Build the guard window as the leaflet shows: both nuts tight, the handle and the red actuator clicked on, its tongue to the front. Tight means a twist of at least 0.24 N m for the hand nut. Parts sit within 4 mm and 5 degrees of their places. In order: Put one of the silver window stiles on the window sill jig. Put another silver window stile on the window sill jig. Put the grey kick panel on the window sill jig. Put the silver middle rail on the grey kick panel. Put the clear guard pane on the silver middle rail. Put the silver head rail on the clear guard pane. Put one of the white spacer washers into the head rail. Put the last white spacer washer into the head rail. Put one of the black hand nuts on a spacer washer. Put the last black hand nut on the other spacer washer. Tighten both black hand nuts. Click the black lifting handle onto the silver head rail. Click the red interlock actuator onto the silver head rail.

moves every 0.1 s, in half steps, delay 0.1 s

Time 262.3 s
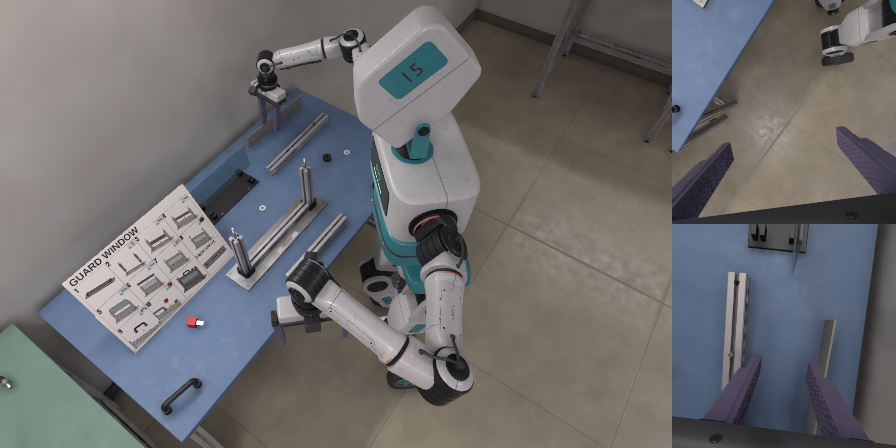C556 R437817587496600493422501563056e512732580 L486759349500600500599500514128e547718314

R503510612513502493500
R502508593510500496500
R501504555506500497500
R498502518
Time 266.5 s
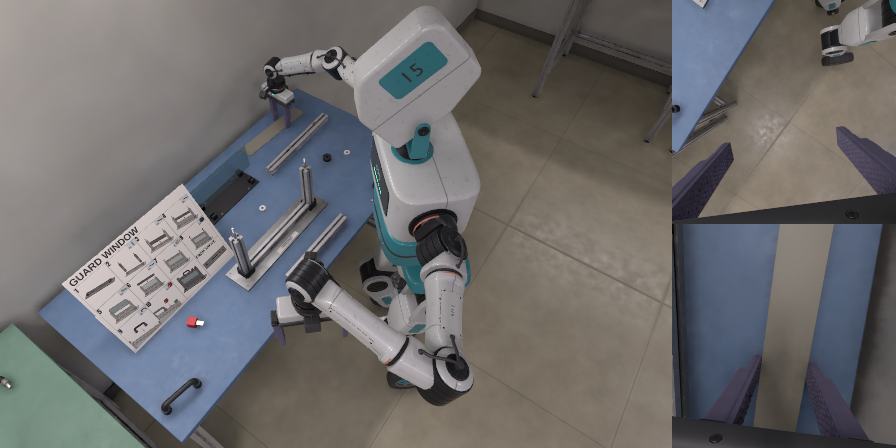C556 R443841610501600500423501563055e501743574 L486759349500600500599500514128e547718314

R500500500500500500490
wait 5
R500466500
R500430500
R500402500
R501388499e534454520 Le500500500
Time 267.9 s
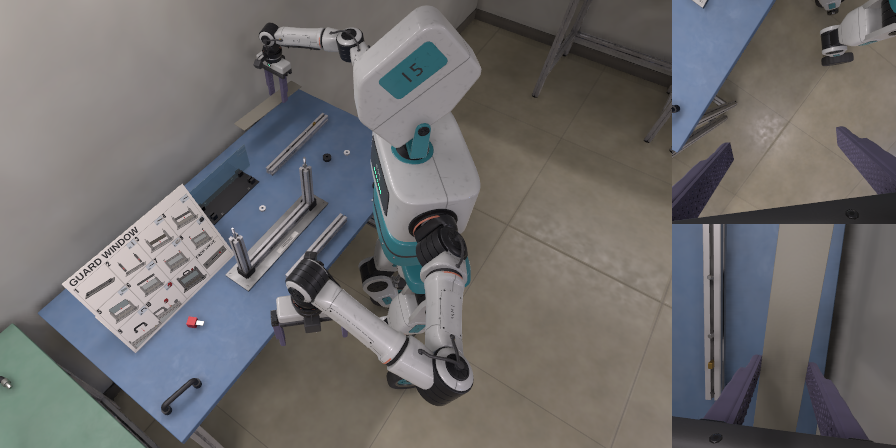C556 R443801610500600500423500563055e512729580 L486759349500600500599500514128e547718314

R500382497
R500382494
R497386480
R495394458
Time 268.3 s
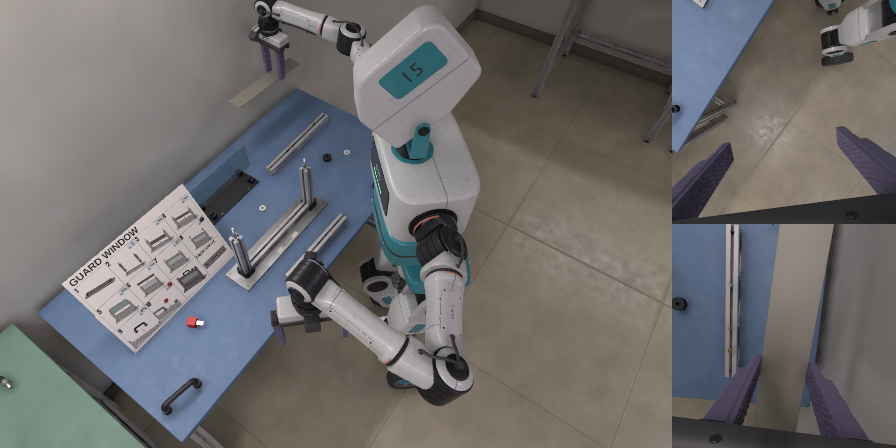C556 R443772607500600500423500563055e511724579 L486759349500600500599500514128e547718314

R492418426496492501500
R489448398491484503500e510486501
R488474383486474506500
R487492375482464507500
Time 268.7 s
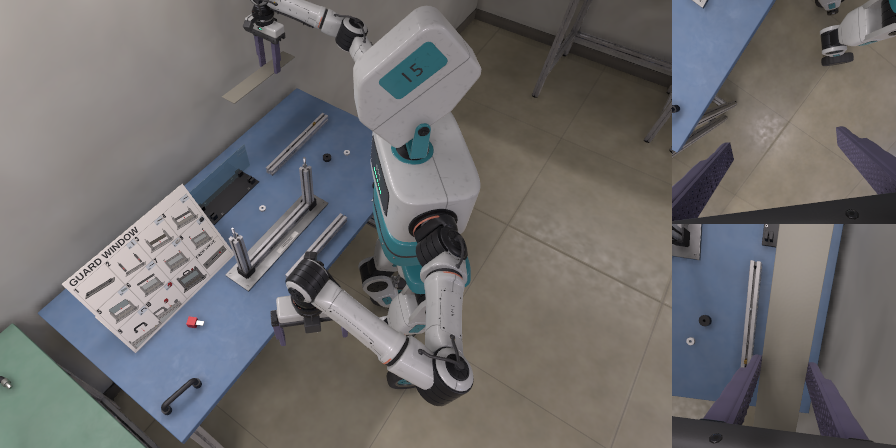C556 R441762585497600493414501551055e512721579 L486759349500600500599500514128e547718314

R487500373479458510500
R485500371477454514500
R485500371477452520500
R485500371477450522500
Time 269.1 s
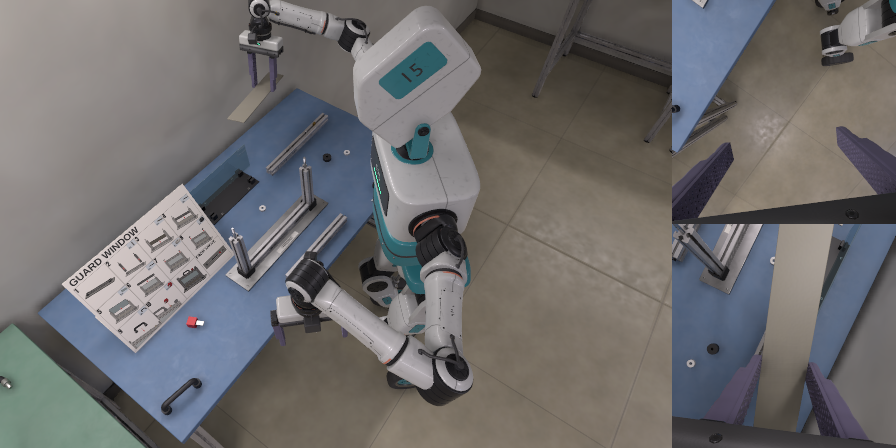C556 R438762560491597479403496522055e514723580 L486759349500600500599500514128e547718314

R485500371476448524500
R484498370477446528500
R485496368479446532500e500500500
R487496370480448534500
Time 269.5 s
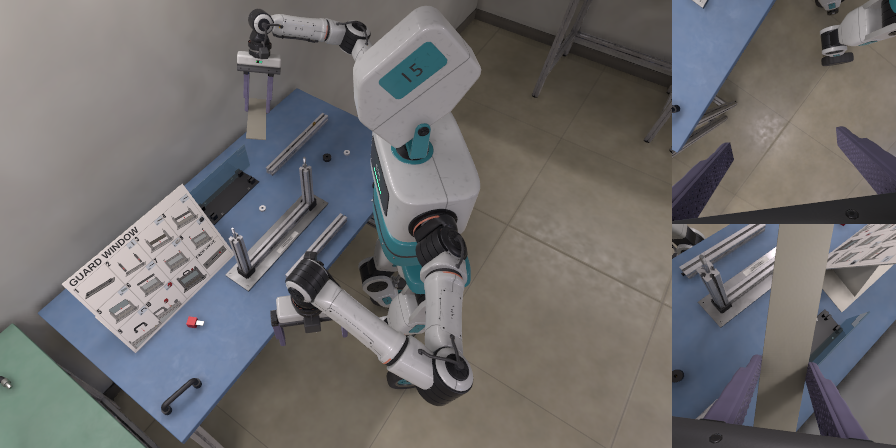C556 R435761532484590460404476484055e514724581 L486759349500600500599500514128e547718314

R485496371480450537500
R485496371481452538500
R485494371483454539500
R485496371484458541500
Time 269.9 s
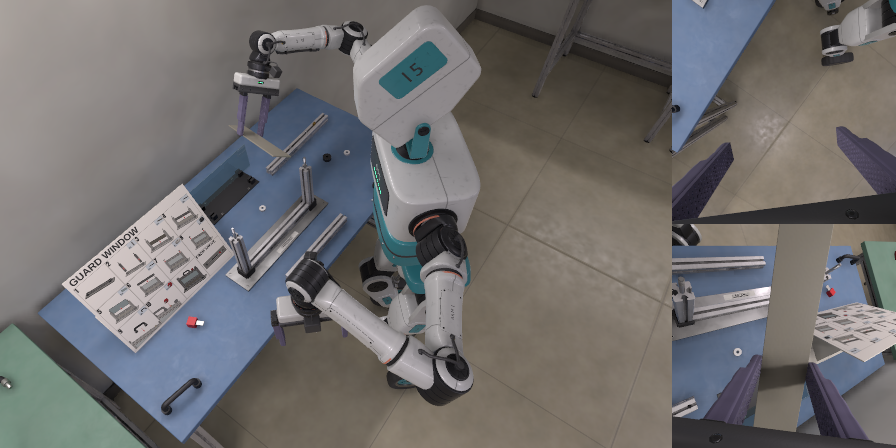C556 R432760504478579443426448457055e510725579 L486759349500600500599500514128e547718314

R485496371484462541500e473494487
R487494373487466541500
R487492375488470540500
R487496378490472535500
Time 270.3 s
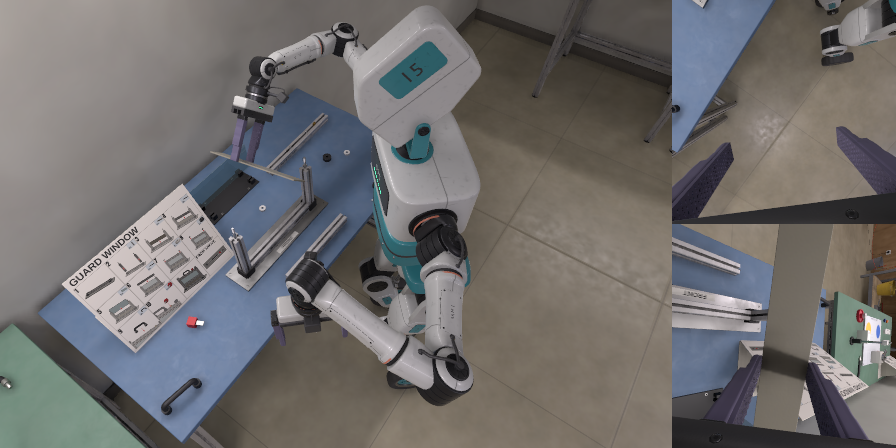C556 R429759473472564429463424446055e502723575 L486759349500600500599500514128e547718314

R488498391491478531500
R491498411493486524500e458494469
R495498449496492513500
R497498483
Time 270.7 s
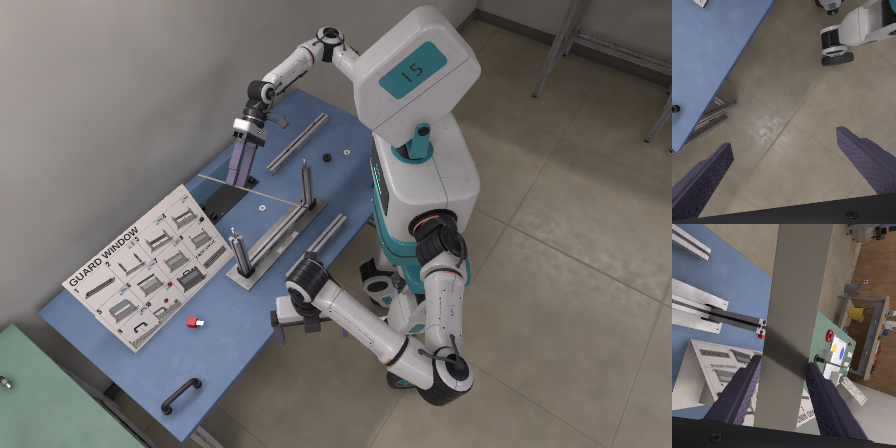C556 R428758458471558424480419445055e493722569 L486759349500600500599500514128e547718314

R499500499497500500500
hold
L497500506501498499460
R499500499 L483494537513492496460
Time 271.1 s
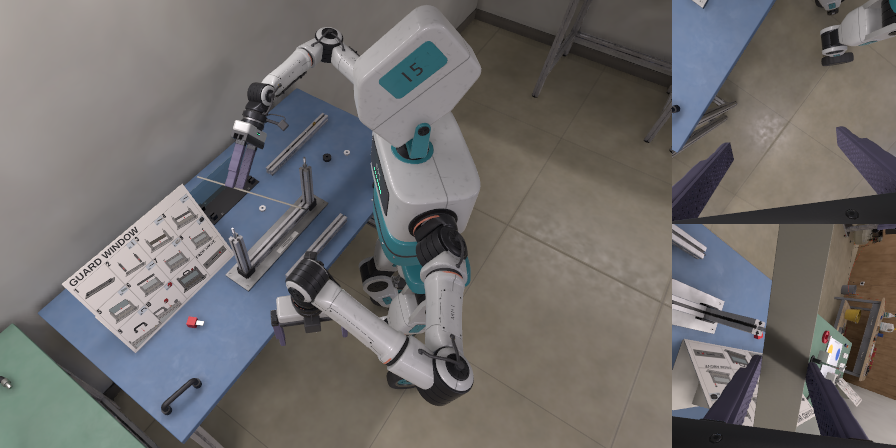C556 R428758457471557424480418446055e493723569 L485759350501600502599499516124e546718314

L467488572526484489460
L455484600540476480460
L448480616550470473460
L447476620551466469460e429486531
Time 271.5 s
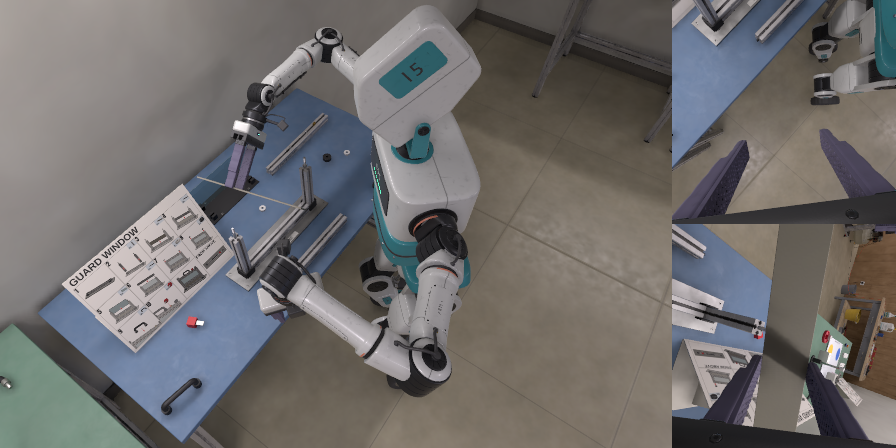C556 R428759457471557424480418446055e493723568 L475755373514593534592475531065e533714318

L444476620544464468460e432490533
L443476616527462470500e430488541
L441478611511462475500e430478549
L440482610500462477500
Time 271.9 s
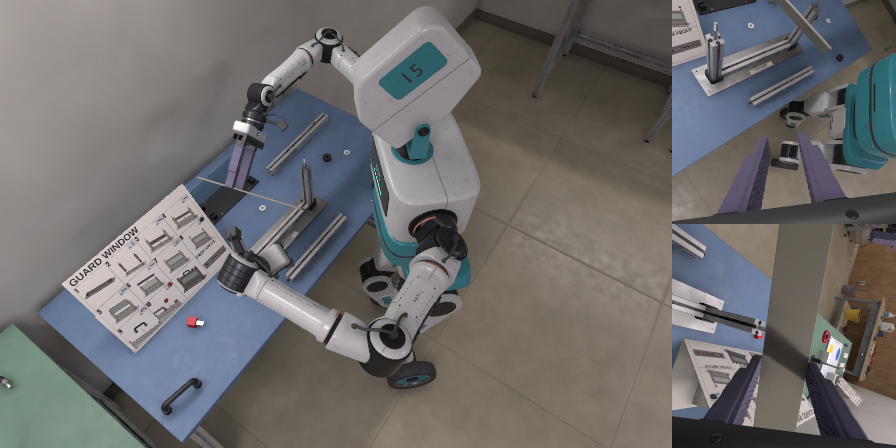C556 R428758457471557424480418446055e493723568 L462750399520582554572450549035e516710328

L438482608495464477500
L440482607492464477500
L440482607492466480500
L438482606493468482500e443474599
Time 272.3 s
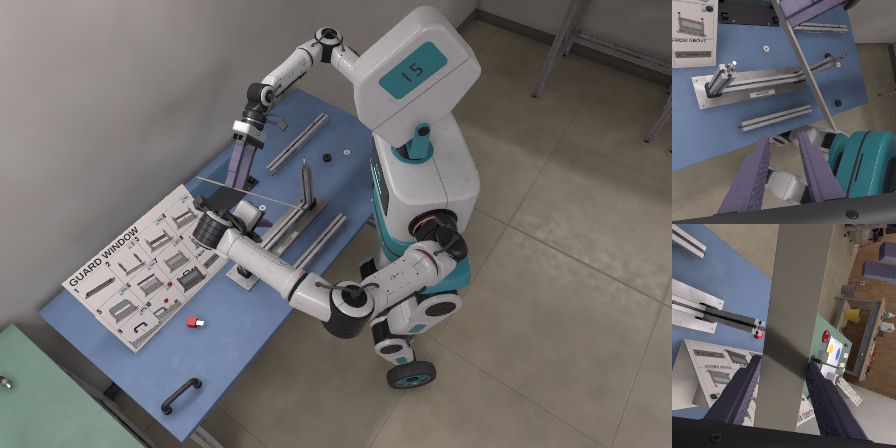C556 R428759457471557424480418446055e493723568 L450746420521582554550444566035e500704346

L440484604494470483500
L444484597493476487500
L454488582496482490500
L473492546499488496500
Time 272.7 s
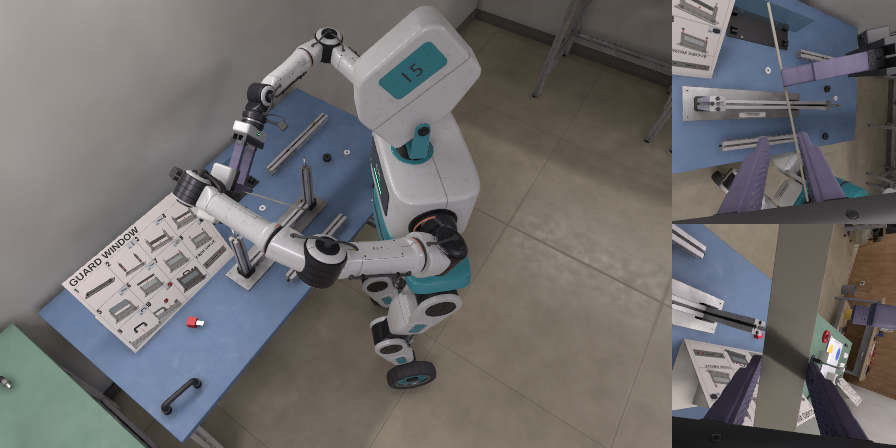C556 R428759457471557424480418446055e493723568 L438743442521581554529442576035e490702370

hold
L499498499
hold
L500504503
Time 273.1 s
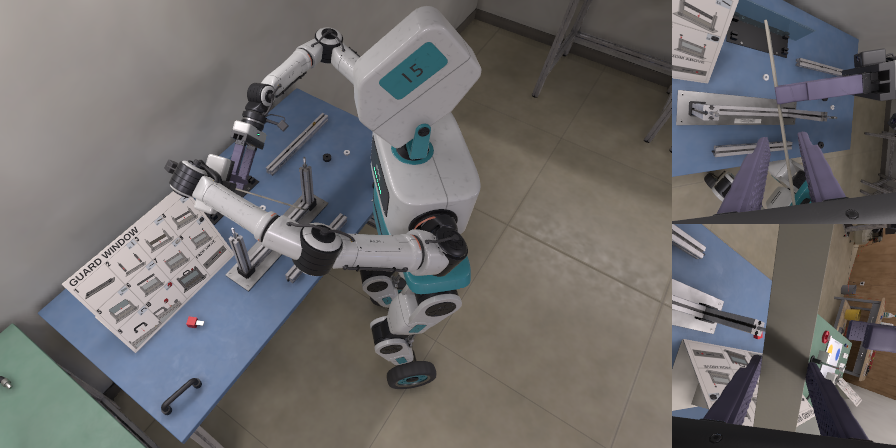C556 R428759457471557424480418446055e493723568 L437743442520582554529442576035e489702372

L504522513
L508540523
L510548530
L510548533499502501500
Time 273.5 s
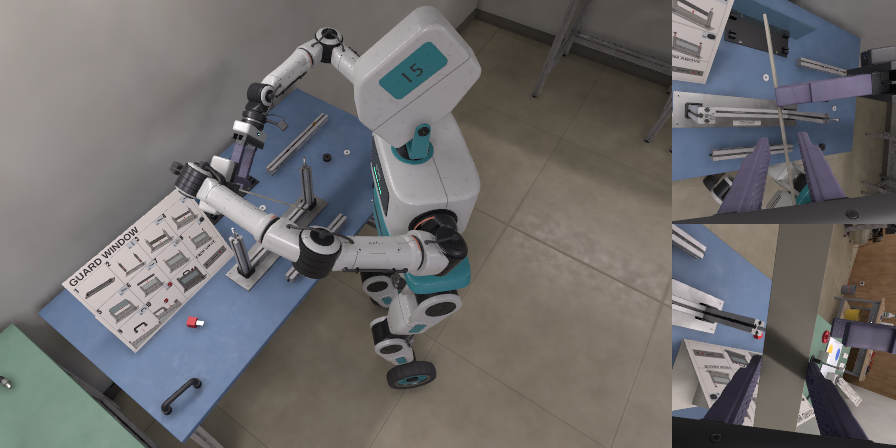C556 R428759457471557424480418446055e493723568 L439751448520582554529442576035e488704371

L510546530
L510540524
L506522514
hold
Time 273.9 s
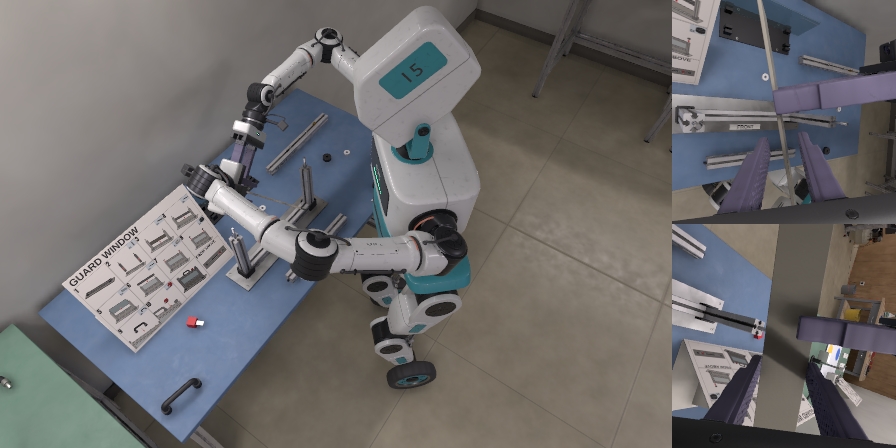C556 R428759457471557424480418446055e493723568 L440758452520582554530443576035e487707372

hold
L500500500500500500465
hold
hold
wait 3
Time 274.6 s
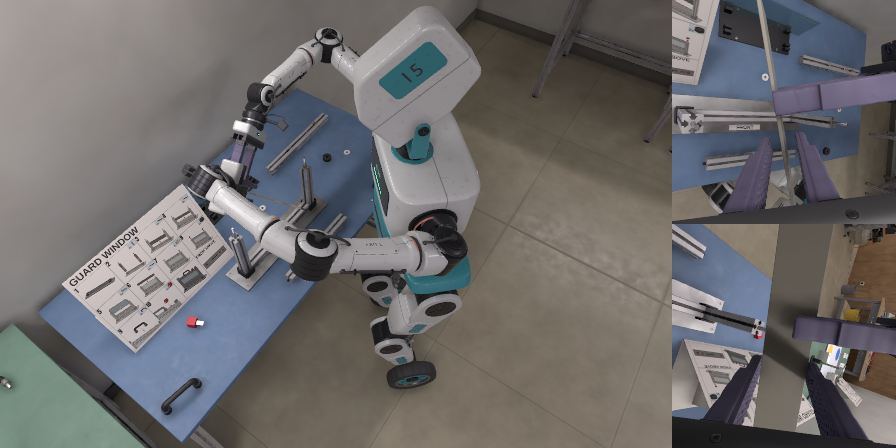C556 R428759457471557424480418446055e493723568 L440758452520582554530443576008e487707372

hold
hold
L501500499500500500500
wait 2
L500500500
hold
R500500500500500500524
hold
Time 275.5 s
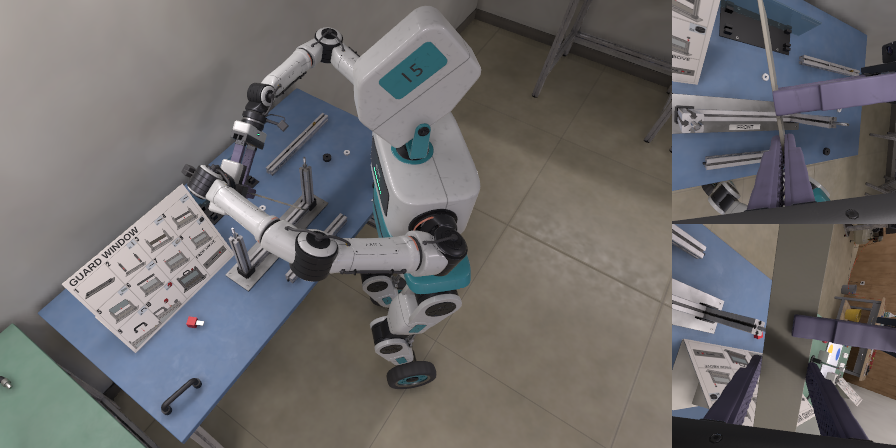C556 R428759457470558424480418446055e493723568 L440758452520582553530443577003e487707371

hold
hold
hold
hold
R501498504
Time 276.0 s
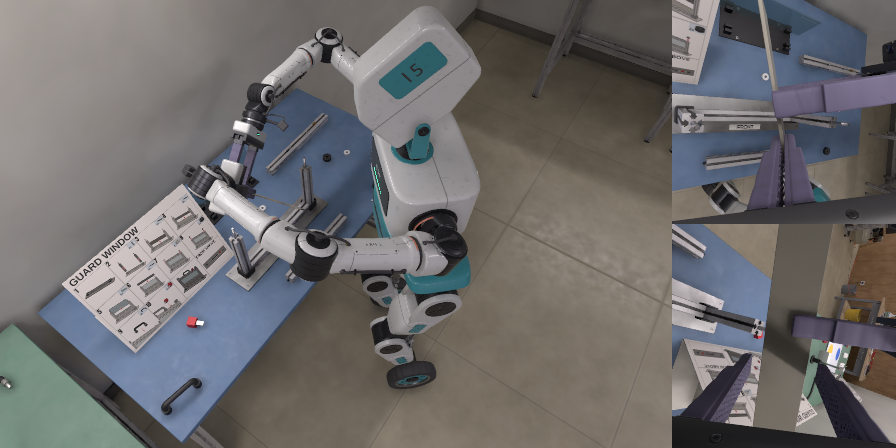C556 R428759457471557424480418446079e493723568 L440758452520582553530443577003e487707371

R510484521
R517468540
R521462550
R519464548
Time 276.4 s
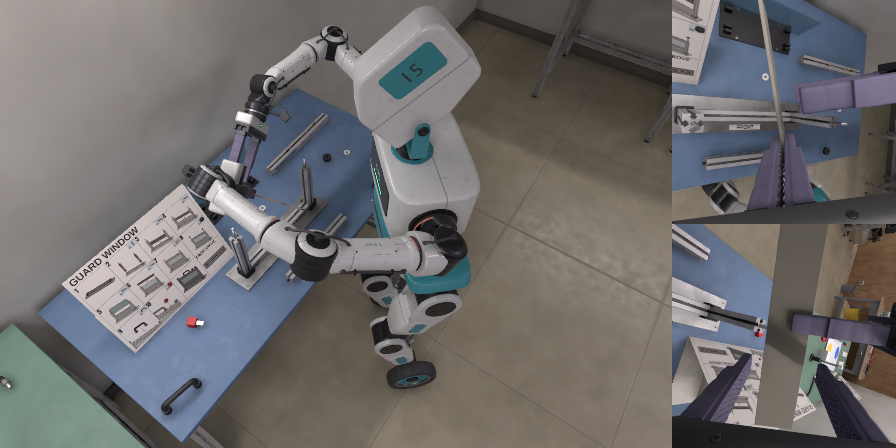C556 R431753465470557424480418446079e499723573 L440758452520582554530443577003e487707371

R513478530
R504494510
hold
hold
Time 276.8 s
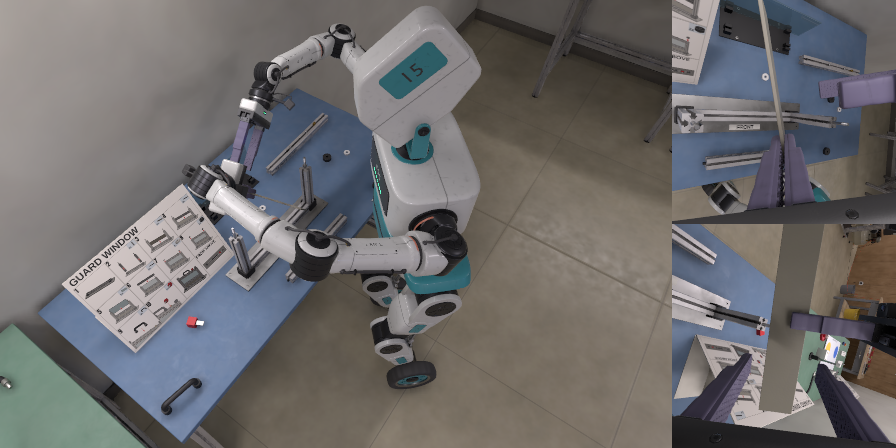C556 R432750469470557424480418446079e502724575 L440758452520582553530443577003e487707371

hold
R503502506501500499500 L501500499499504501500
R517506534511502492500 L507514493494526514500
R533512568523506483500 L513528487490550527500
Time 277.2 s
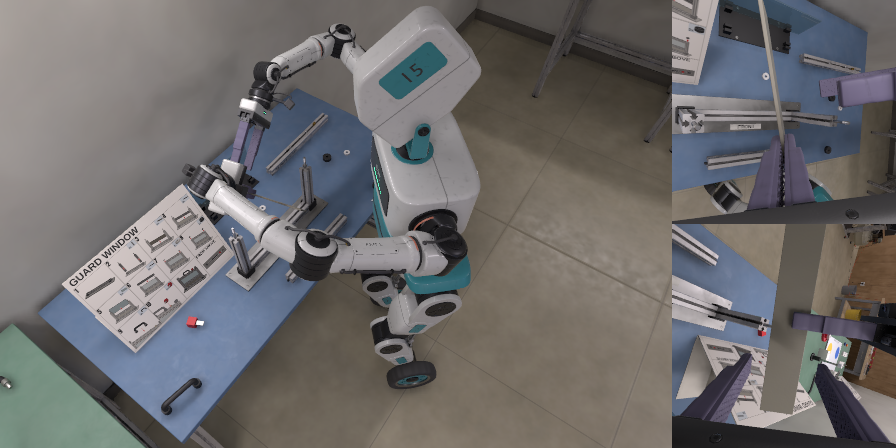C556 R434751472472561426477421443079e503724576 L441760451520584550539446575003e487707372

R546518595536508476500 L516530487487562530500e496494527
R554522612548512469500 L514528486487566527500e496492532
R557522621557516466500 L514530483487566524500
R559522622560516466500e499468493 L514530483489562520500
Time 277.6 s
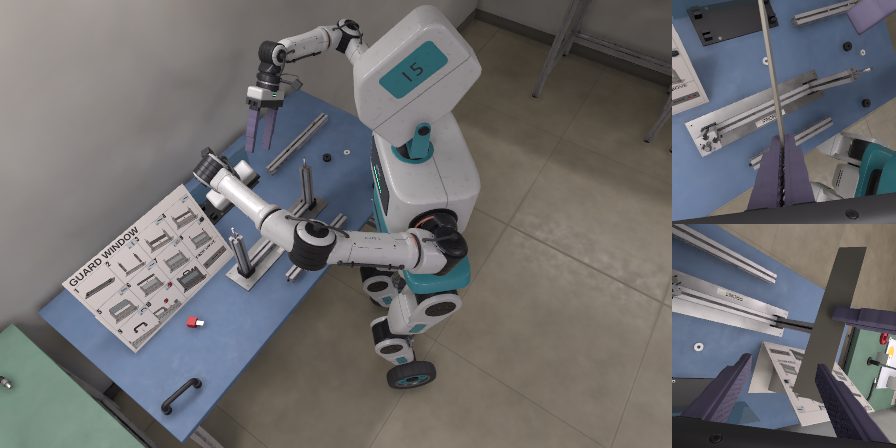C556 R445755496482587453457450425079e508720577 L444767448522593531580465548003e486706378

R560518623560516469500 L509518489491538511500
R559514622557516472500 L503504497497512503500
R550512605545514478500
R539510579531510486500
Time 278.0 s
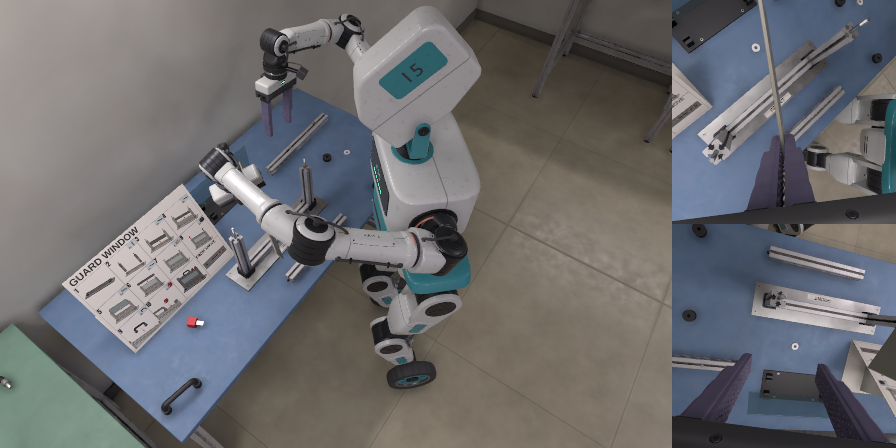C556 R457758521497600492442492419079e508717577 L445769447522595524589470534003e486707380

R522506545518504493500
hold
hold
R500500500
